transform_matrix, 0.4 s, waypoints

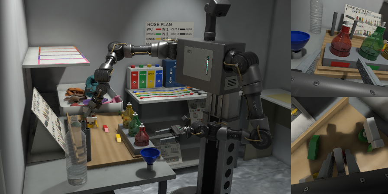R 586 -471 67, 34 -37 -87, -73 -68 0, 28. L 443 80 91, 90 -41 -14, -41 -91 -1, 88. Base. Camera 1287 1106 695, -56 -77 -29, -81 58 2
right matrix: 0.590 -0.732 0.342 0.586 -0.633 -0.682 -0.366 -0.471 0.501 0.000 -0.865 0.067; gripper: 0.028
left matrix: 0.121 -0.412 0.903 0.443 -0.061 -0.911 -0.408 0.080 0.991 -0.006 -0.136 0.091; gripper: 0.088
base: 0.000 0.000 0.000

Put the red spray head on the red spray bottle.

right matrix: 0.589 -0.732 0.342 0.584 -0.633 -0.682 -0.367 -0.468 0.502 -0.001 -0.865 0.073
left matrix: 0.122 -0.413 0.902 0.443 -0.060 -0.911 -0.409 0.080 0.991 -0.005 -0.136 0.091
